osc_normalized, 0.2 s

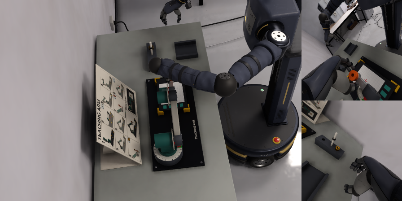R 477 -237 131, 0 1 -100, 100 1 0, 52, tips 15 13 124, 21 80 126, 4 80 125, -12 81 122, -28 82 109. L 522 177 174, 0 2 -100, 35 93 2, 41, tips 15 -19 124, 24 -75 125, 6 -75 125, -10 -41 63, -22 -40 57. Base. Camera 521 1337 1625, 6 -58 -81, -99 6 -12

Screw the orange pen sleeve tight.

[0.000, 0.000, 0.000, 0.000, 0.000, 0.000, -0.08, 0.000, 0.000, 0.000, 0.000, 0.000, 0.000, 0.000, 0.000, 0.000, 0.000, 0.000, 0.000, 0.000, 0.000, 0.000, -0.003, 0.005, 0.004, -0.008, 0.006, 0.621, 0.14, 0.000, 0.000, 0.000, 0.000, 0.000, 0.000, 0.006, 0.000, 0.000, 0.000, 0.000, 0.000, 0.003, 0.002, 0.009, 0.000, 0.000, 0.000]
